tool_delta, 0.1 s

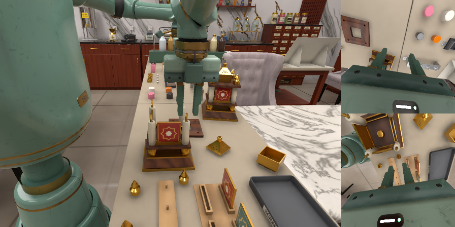R 43 186 397, 0 100 1, 100 0 6, 24. L 35 185 860, 0 100 0, 0 0 100, 59. Base. Camera 386, 1 44 90, 100 -2 0

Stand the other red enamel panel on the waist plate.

R470527514500500500500 L500500500 B500500500
